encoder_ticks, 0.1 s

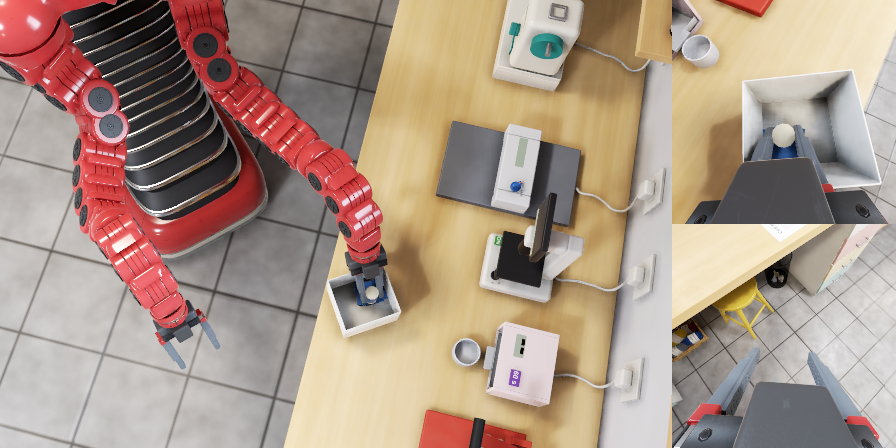R joints -28 17 31 18 44 -34 7, 744 -193 80, 48 0 -88, 0 -100 0, 70. L joints -18 24 17 9 21 -28 -22, 819 194 48, 47 -10 -88, -21 -98 0, 28. Torso joints 566. Camera 1081 -95 1657, -26 18 -95, 52 86 2
1726,2239,2401,2258,2546,1660,2129,70,1848,2322,2240,2152,2292,1726,1799,28,566

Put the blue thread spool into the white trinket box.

1726,2239,2401,2258,2546,1660,2129,70,1850,2319,2240,2153,2296,1728,1799,24,566
